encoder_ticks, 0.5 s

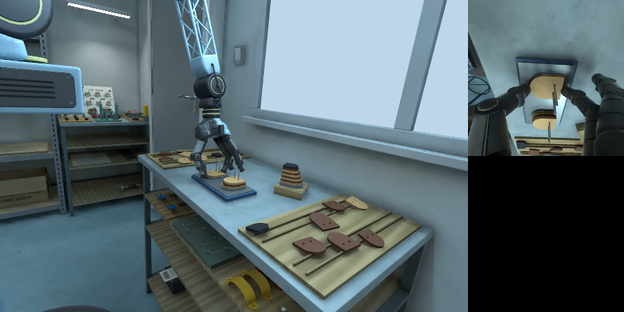R joints -27 46 -17 125 8 13 6, 558 57 43, 1 -18 -98, 100 2 0, 58, tips 0 -42 176, 30 94 176, 0 40 178, -30 96 176. Torso joints 554. Base. Camera 134 -631 307, 57 78 -25, 81 -58 7
1742,2572,1857,3469,2137,2194,2114,58,0,-42,176,30,94,176,0,40,178,-30,96,176,554,0,0,2048

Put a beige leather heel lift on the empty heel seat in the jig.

1741,2572,1857,3470,2137,2192,2114,74,0,-50,176,30,114,165,0,47,178,-30,114,166,554,0,0,2048
